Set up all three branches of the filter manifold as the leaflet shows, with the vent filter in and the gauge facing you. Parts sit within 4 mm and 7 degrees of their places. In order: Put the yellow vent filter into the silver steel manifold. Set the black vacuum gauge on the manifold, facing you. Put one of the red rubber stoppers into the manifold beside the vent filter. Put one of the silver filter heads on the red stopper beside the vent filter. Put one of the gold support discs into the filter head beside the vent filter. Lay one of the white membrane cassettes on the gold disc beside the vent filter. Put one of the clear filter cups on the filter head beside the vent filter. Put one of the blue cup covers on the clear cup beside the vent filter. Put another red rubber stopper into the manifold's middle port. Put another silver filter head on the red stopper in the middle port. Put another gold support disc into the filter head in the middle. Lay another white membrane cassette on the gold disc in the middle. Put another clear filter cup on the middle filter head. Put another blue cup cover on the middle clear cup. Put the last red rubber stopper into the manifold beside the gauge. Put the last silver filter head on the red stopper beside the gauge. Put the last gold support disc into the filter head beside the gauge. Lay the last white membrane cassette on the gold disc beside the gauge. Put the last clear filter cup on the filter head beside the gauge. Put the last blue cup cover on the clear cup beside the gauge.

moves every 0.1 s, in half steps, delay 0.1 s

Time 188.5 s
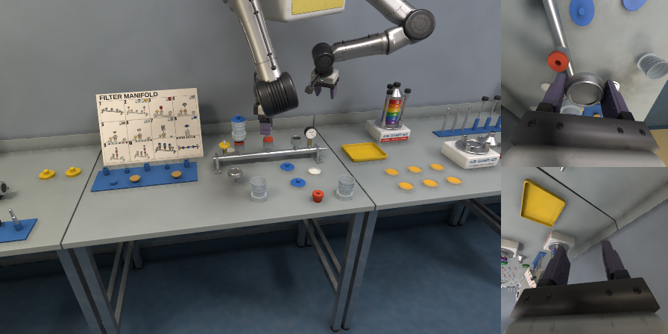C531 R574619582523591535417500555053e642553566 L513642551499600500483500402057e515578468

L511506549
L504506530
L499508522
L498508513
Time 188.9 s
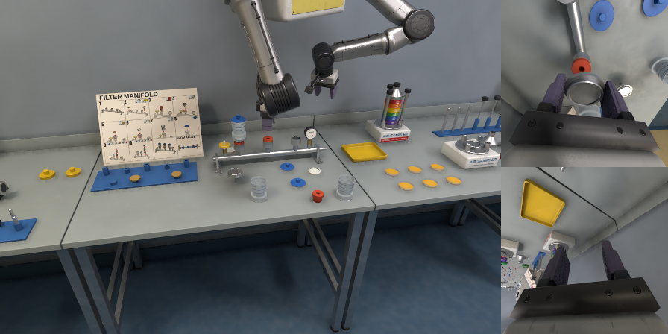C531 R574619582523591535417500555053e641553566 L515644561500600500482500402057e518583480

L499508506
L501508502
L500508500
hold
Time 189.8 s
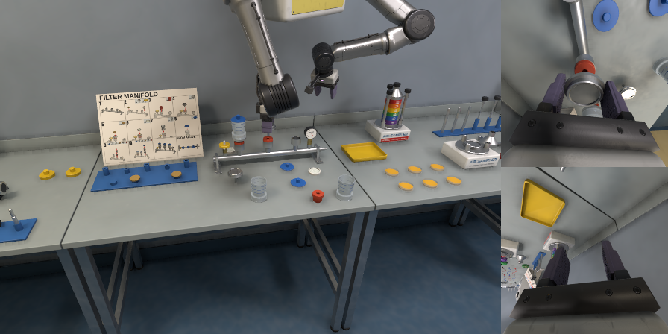C531 R574619582523591535417500555053e642553566 L515647562500600500482500402057e517584482

L500504500
L500506500
L500506500
L500504500
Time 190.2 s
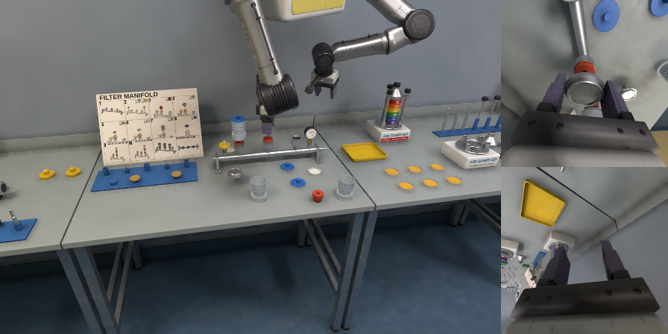C531 R574619582523591535417500555053e642553566 L515648562500600500483500402057e517584482

L500504500
L500506500
L502506499
L502506499
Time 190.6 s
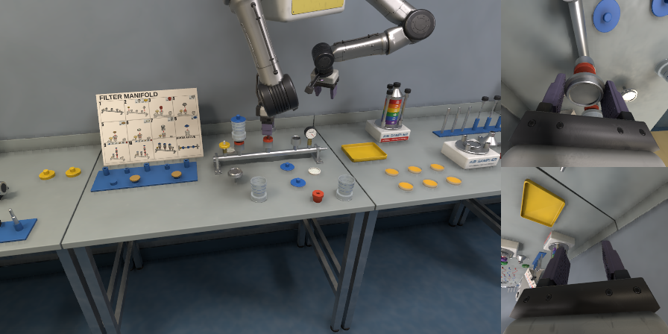C531 R574619582523591535417500555053e642553566 L515649562500600500482500402057e517584482

L500508500
L500512500
L503496501
hold
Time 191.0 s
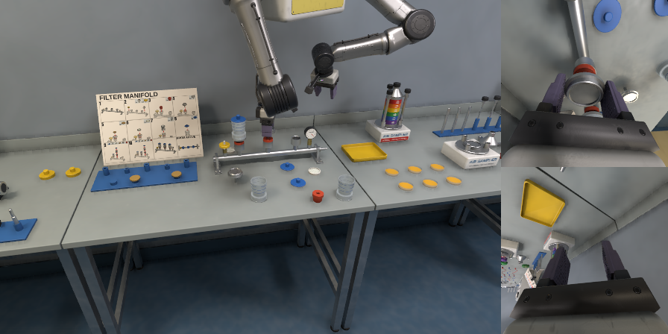C531 R574619582523591535417500555053e641553566 L514651562499600500483500402057e517584482

hold
L500500500
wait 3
L497500499
hold
hold
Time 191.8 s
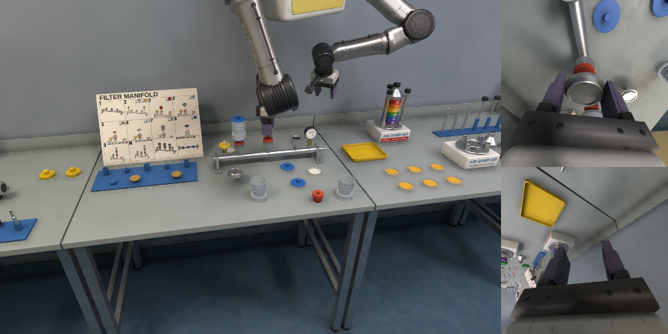C531 R574619582523591535417500555053e642553566 L515649562500600500482500402057e517584482

L501500502
L501502502
L500504500
L500506500
L500506500
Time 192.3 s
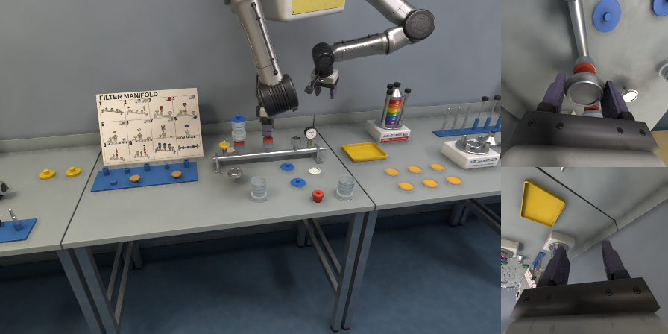C531 R574619582523591535417500555053e642553566 L514650562499600500482500402057e517584482

L500506500
L500506500
L500506500
L500508500
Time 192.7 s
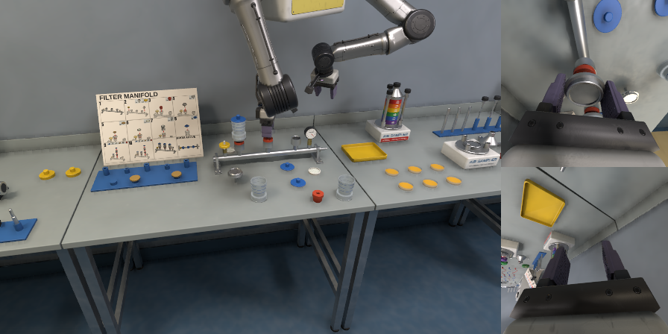C531 R574619582523591535417500555053e642553566 L514652562500600500482500402057e517584483

L500510500
L500508500
L500508500
L499506498
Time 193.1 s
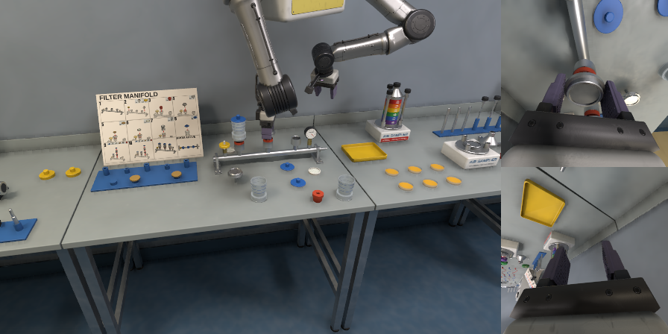C531 R574619582523591535417500555053e642553566 L514654562500600500482500402057e516584483

L499504498
hold
L500502500
L500504500
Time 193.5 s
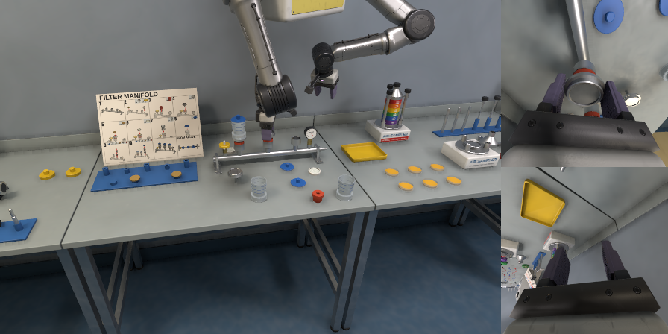C531 R574619582523591535417500555053e642553566 L514655562500600500482500402057e516585483

hold
L501502502
L501502502
L501502502
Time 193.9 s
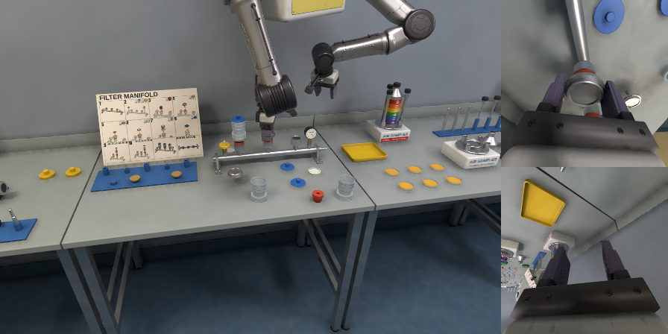C531 R574619582523591535417500555053e642553566 L514656562500600500482500402057e516585484

L500502500
L500504500
hold
hold
L500506500
hold
L500500500
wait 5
L500500500500500500514
L500500500500500500513
hold
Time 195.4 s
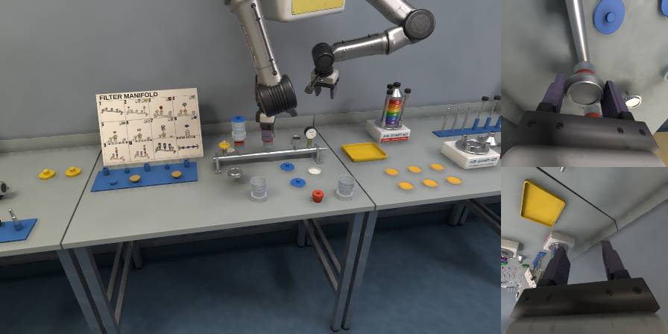C531 R574619582523591535417500555053e642553566 L514656562500600500482500402057e516585484

hold
hold
hold
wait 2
L500484500
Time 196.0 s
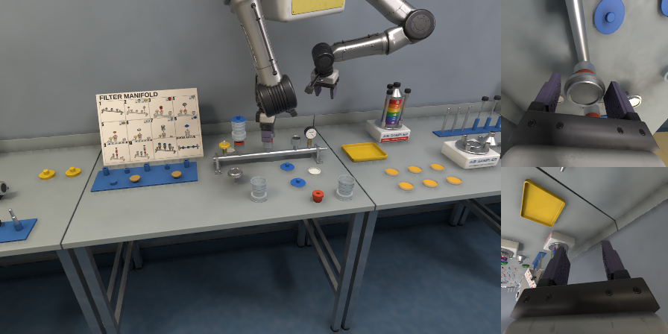C531 R574619582523591535417500555053e642553566 L514656562500600500482500402070e516585484

L501468497
L499462487
L495466473
L490472452
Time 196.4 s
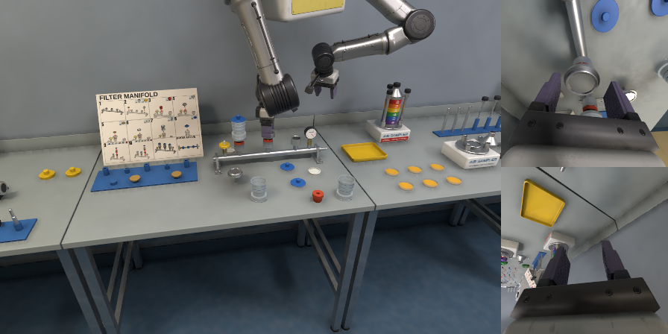C531 R574619582523591535417500555053e642553566 L514649560500600500482500402070e517583481

L487480433
L486490420
L484496413e473466422
L473502418
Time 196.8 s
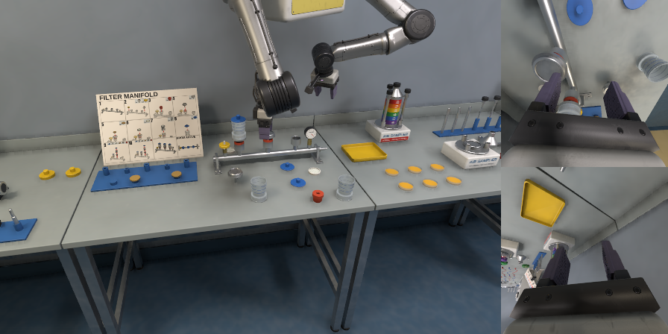C531 R574619582523591535417500555053e642553566 L511645545500600500482500402070e516578468

L457506430
L440508445
L425508454
L417508460
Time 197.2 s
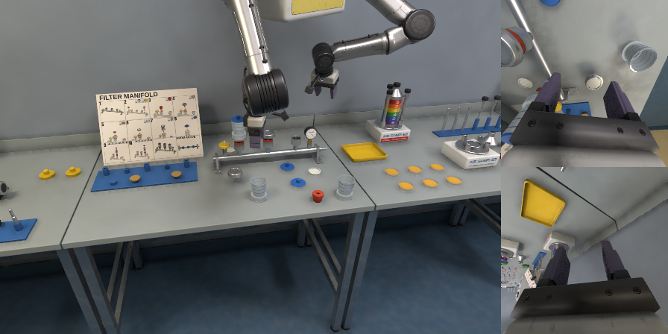C531 R574619582523591535417500555053e642553566 L501647530500600500482500402070e507572455

L413508465499500498488e430492475
L413508469
L411510473
L409512478
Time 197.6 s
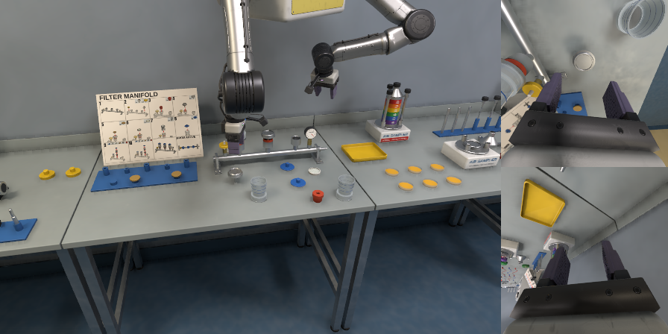C531 R574619582523591535417500555053e642553566 L482648523501600499483500402064e493570449

L407514487
L407514494
L408514500e436504511
L408516503
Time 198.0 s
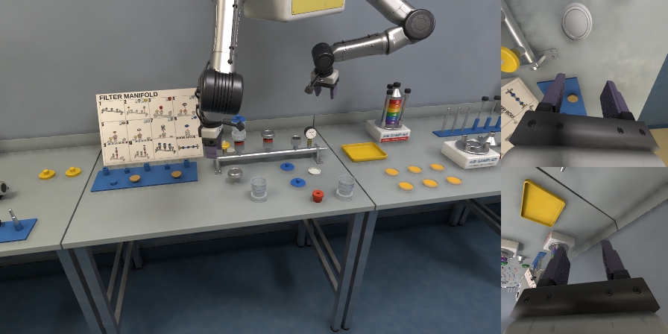C531 R574619582523591535417500555053e642553566 L461651520501600499483500402058e480570448

L404516505
L407516505
L407518505
L407518505
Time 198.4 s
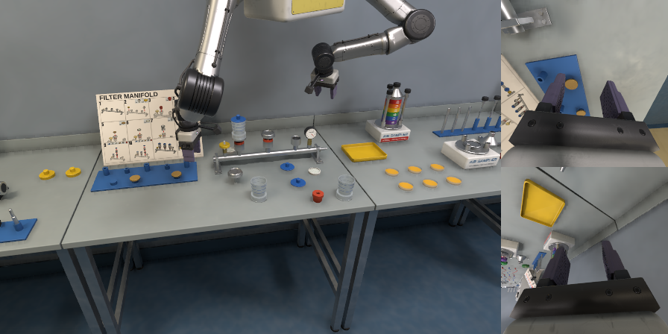C531 R574619582523591535417500555053e642553566 L441655521501600499483500402058e467571453

L410516506
L412516505
L409516504
L408514503
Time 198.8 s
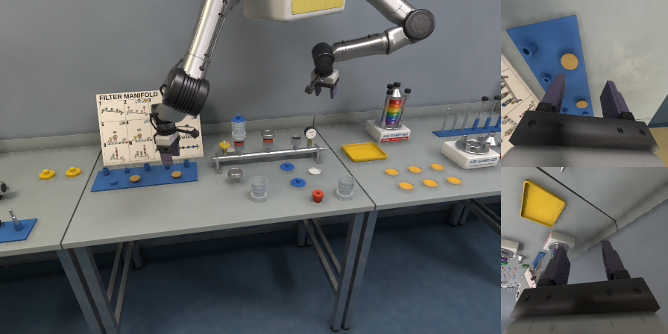C531 R574619582523591535417500555053e642553566 L421659522501600499483500402058e457573459

L408514503
L408518503
L409524502
L419534503
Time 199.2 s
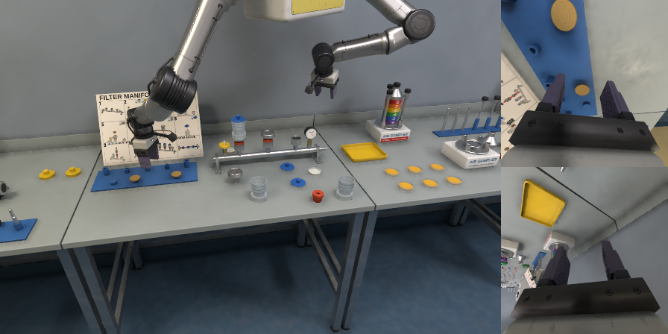C531 R574619582523591535417500555053e642553566 L400663523501600499483500402058e447574469

L429542503
L448544504
L466542502499500503500
L484540501
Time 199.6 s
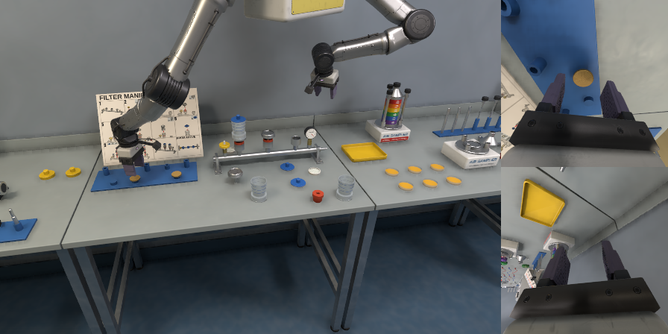C531 R574619582523591535417500555053e642553566 L386672524501600500483500402058e439577483

L496534500
L501524502
L500516500
L500514500
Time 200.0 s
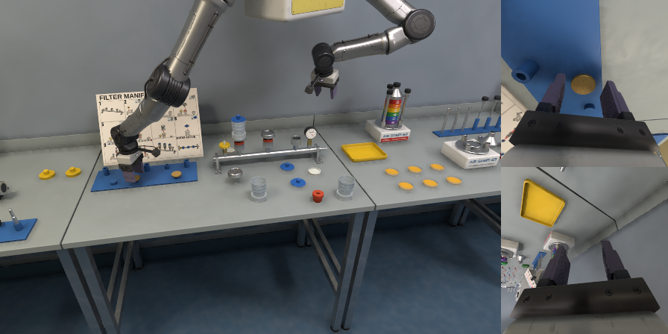C531 R574619582523591535417500555053e642553566 L385678524500600499483499402058e438579491

L500512500
L500506500
hold
hold
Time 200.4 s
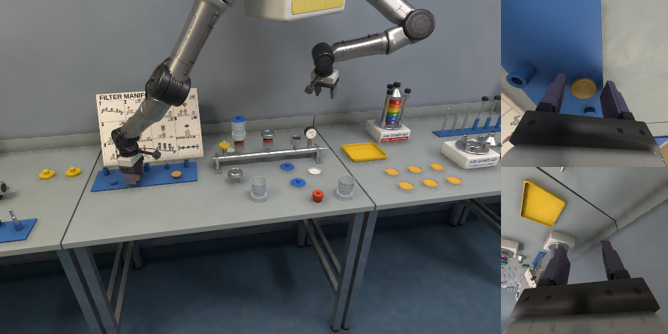C531 R574619582523591535417500555053e641553566 L385680524500600499483499402058e438580494

L497500502500500500495
L494500501500500500460
L495500503500500500460
L498500501500500500460
L501500502500500500460
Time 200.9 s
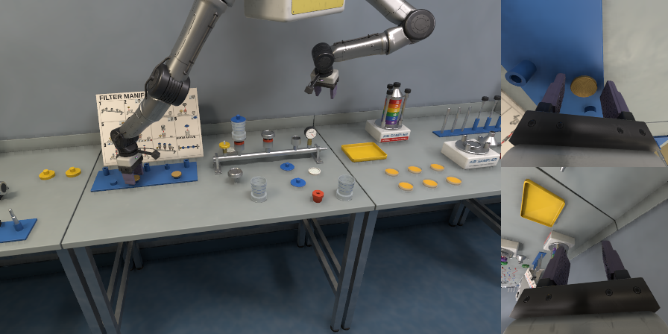C531 R574619582523591535417500555053e641553566 L384680524500600499483499402057e437579495

L500500500500500500460
L500500500500500500460
hold
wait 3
L500484500
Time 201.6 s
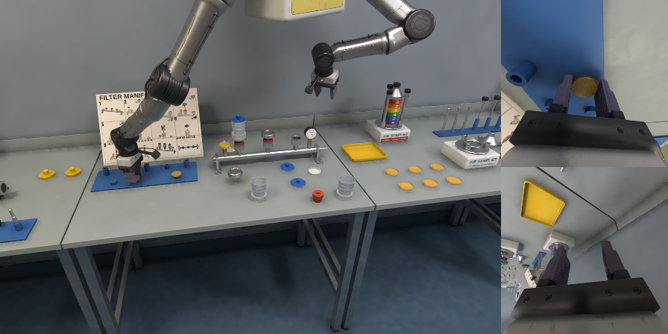C531 R574619582523591535417500555053e641553566 L384680524500600499483499402039e437579495

L500468500
L504454495
L512448497
L529450494
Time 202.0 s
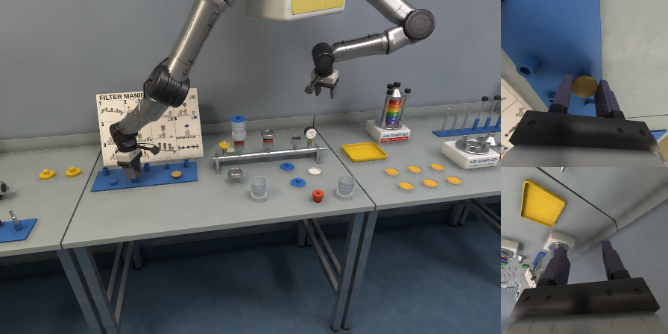C531 R574619582523591535417500555053e641553566 L385674524500600499483499402039e438578488

L549458491502500499500
L571466489
L587474489e535484431
L593482490
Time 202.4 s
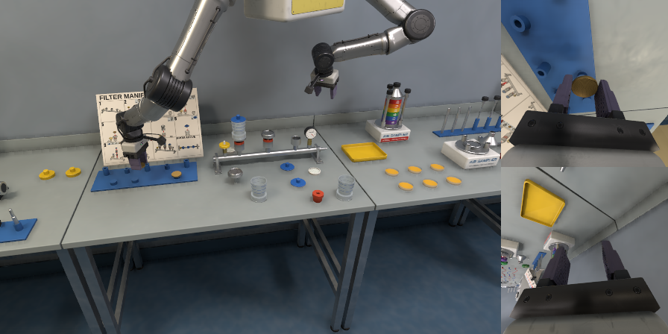C531 R574619582523591535417500555053e641553566 L394664522499600500483500402039e444575473

L594484492
L594480492
L593478490
L591480488
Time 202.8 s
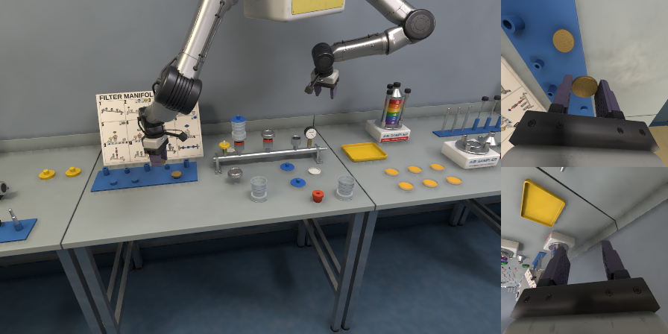C531 R574619582523591535417500555053e641553566 L415660521500600500483500402039e453572461

L593484490
L594482492
L592482493
L591484496
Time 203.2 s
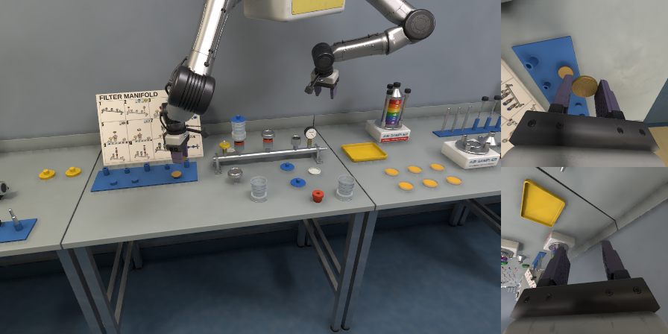C531 R574619582523591535417500555053e641553566 L435656518500600500483500402039e463570452

L591486498
L593486506
L594488512
L591488519
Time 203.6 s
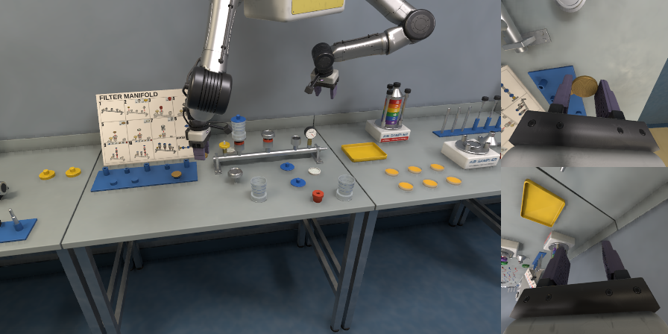C531 R574619582523591535417500555053e641553566 L455652518500600500482500402039e475568448

L587488524
L588488526e555510509
L590488524
L589488523
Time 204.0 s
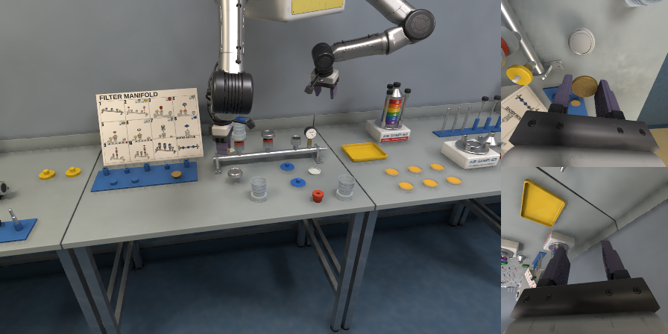C531 R574619582523591535417500555053e641553566 L475649523500600500483500402039e488570449

L591488522
L588488526
L585488532
L574490544e551512534
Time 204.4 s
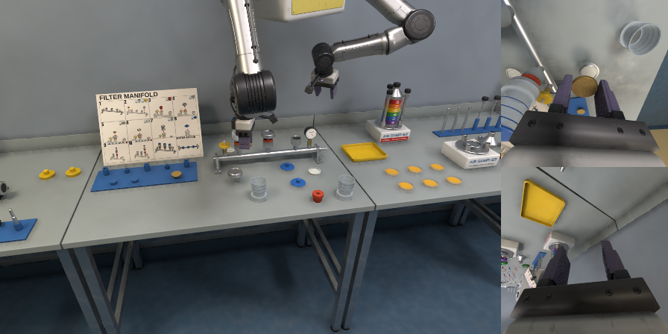C531 R574619582523591535417500555053e641553566 L495647528500600500483500402039e502571452

L561492557
L545492573
L537492583
L528496584
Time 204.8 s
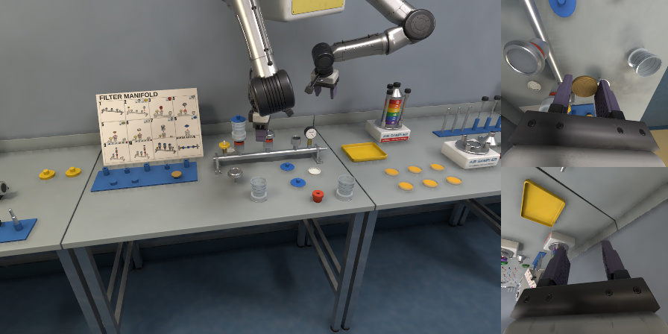C531 R574619582523591535417500555053e641553566 L509645540500600500483500402039e513575462

L523502580e518530571
L515504563
L508504547
L503508528
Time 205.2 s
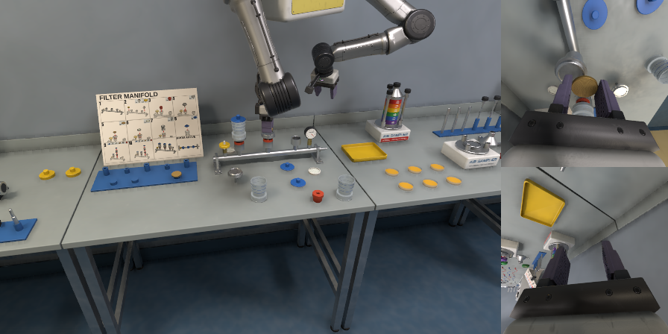C531 R574619582523591535417500555053e641553566 L514645557500600500483500402039e518581477

L500510519
L498510508
L500508504
L501510502
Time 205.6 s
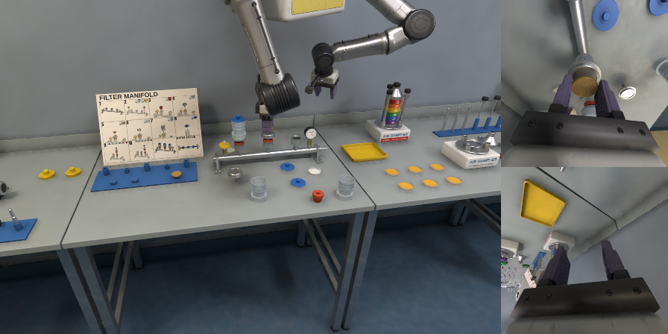C531 R574619582523591535417500555053e641553566 L514647562500600500482500402039e518583482

L500510500
L499506498
hold
hold
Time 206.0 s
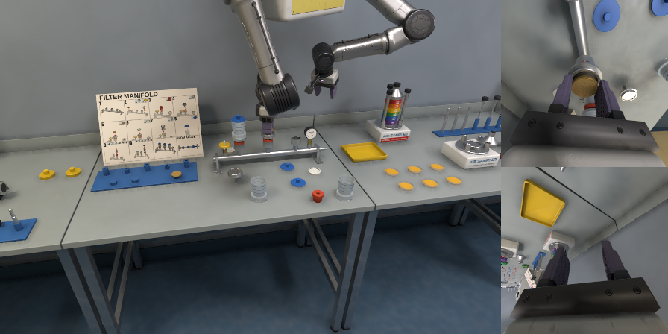C531 R574619582523591535417500555053e641553566 L514649562500600500483500402039e518583482

hold
L501502502
L503502501
L502504499
hold
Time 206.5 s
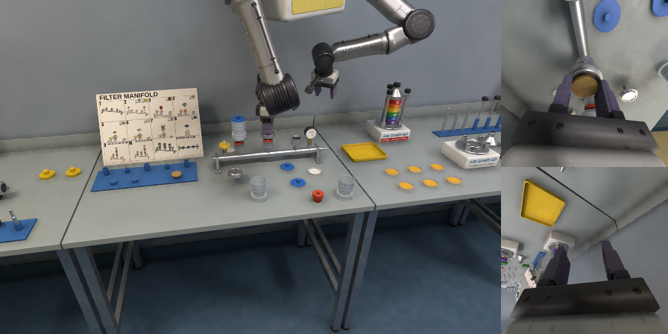C531 R574619582523591535417500555053e641553566 L515649562500600500483500402039e518584482

L500504500
hold
L500502500
L500502500
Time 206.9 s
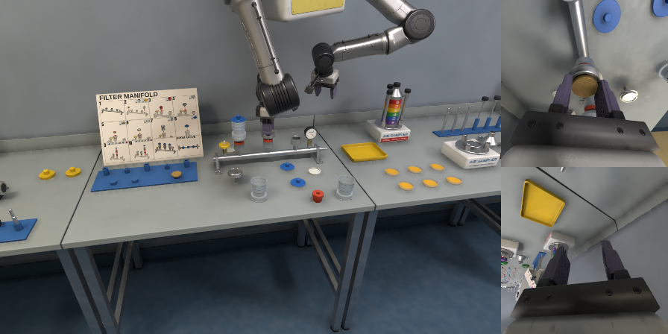C531 R574619582523591535417500555053e641553566 L515650562500600500483500402039e518584482

L500502500
L500502500
L500502500
L500504500
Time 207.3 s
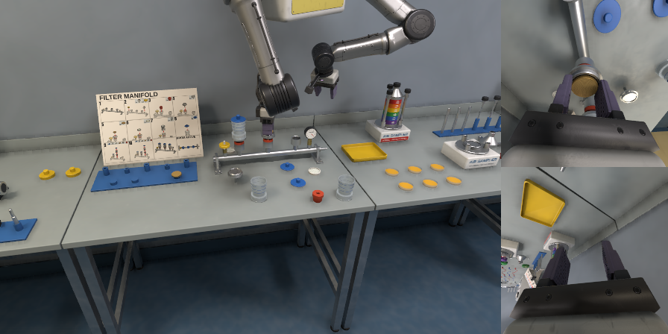C531 R574619582523591535417500555053e641553566 L515650562500600500483500402039e518584482

hold
hold
hold
L500500500
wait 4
L499500498500500500514
hold
L500500500
hold
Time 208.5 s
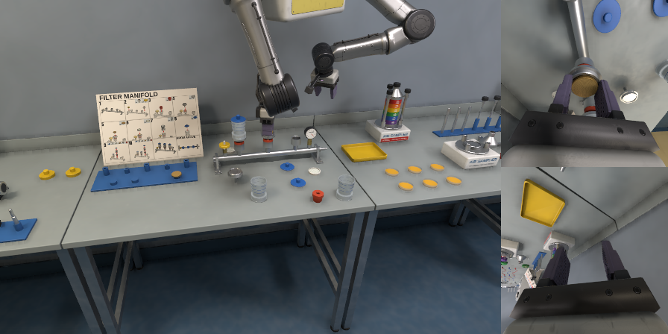C531 R574619582523591535417500555053e641553566 L514651562500600500483500402042e518584482

hold
hold
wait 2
R500496500 L500496500
R500482500e500482500 L500482500e500482500
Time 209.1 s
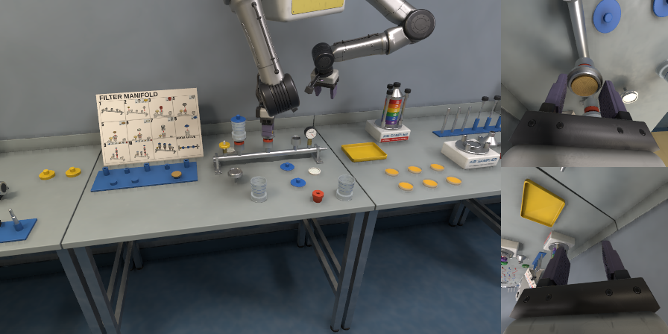C531 R574619582523591535417500555053e641553566 L515650562500600500483500402053e518584483

R500466500e500464500 L500466500e500464500
R500454500e500454500 L500454500e500456500
R500450500e502456499 L500450500e502456499
R500452500e502456499 L500452500e502458499
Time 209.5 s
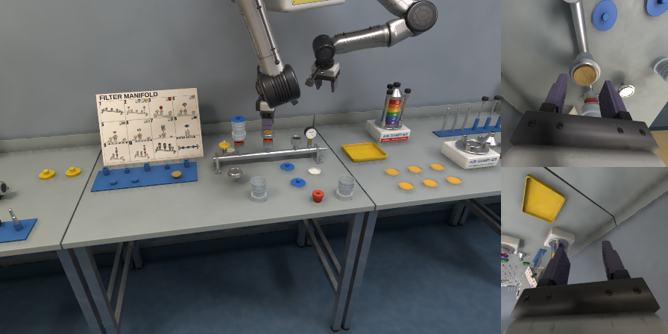C531 R574610582523591535417500555053e642547566 L514642562500600500483500402053e518577482

R500458500e500458500 L500458500e500458500
R500470500e497462502 L500470500e497460502
hold
hold
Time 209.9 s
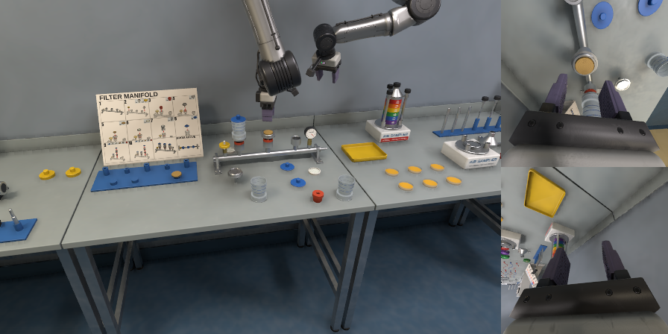C531 R574602582523591535417500555053e642537566 L515634562500600500483500402053e518568482

hold
hold
hold
L496500512500506500512
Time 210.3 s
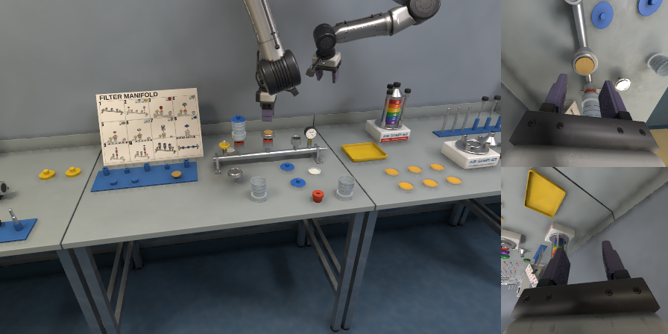C531 R574603582523591535417500555053e641537566 L515634562500600500483500402053e518568483

L492504526500510500500
L487506541500516500500
L485508549500520500500
L481510561500524500500
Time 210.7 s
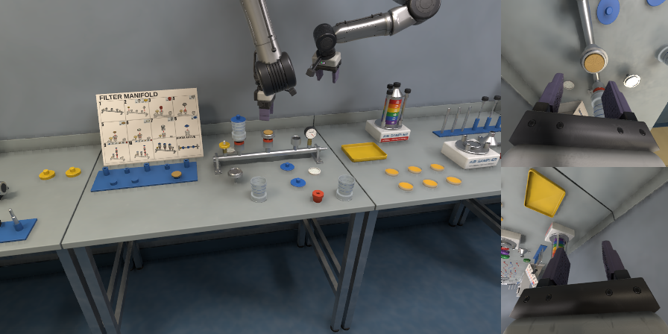C531 R574603582523591535417500555053e642537566 L513636568500600500473500404065e515570487

L479512569500528500500
L473514571500528500500
L467518565500526500500
L461524555500526500500
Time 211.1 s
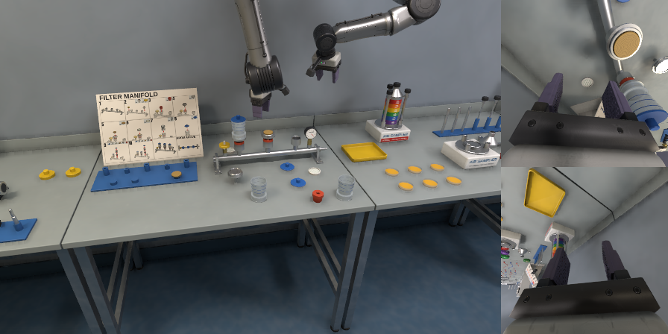C531 R574602582523591535417500555053e642537566 L507639583499600500455499411065e508575501

L455530542500524500500
L447534532500520500500
L443538526500516500500e445506533
L439540516500512500500
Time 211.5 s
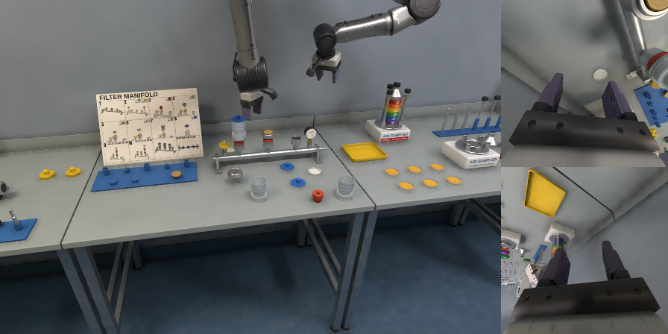C531 R574602582523591535417500555053e642537566 L497646592499600499440499420065e499577512

L439538504500508500500
L440538494502504499500
L437540489
L439544486
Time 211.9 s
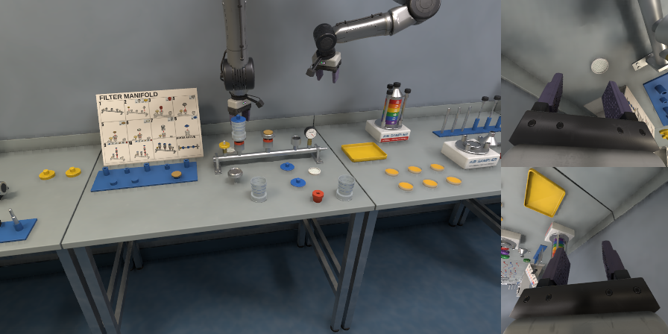C531 R574602582523591535417500555053e642537566 L483655592499600500436499423065e488578516

L448546487500500500500
L459550487
L471550487
L485542491
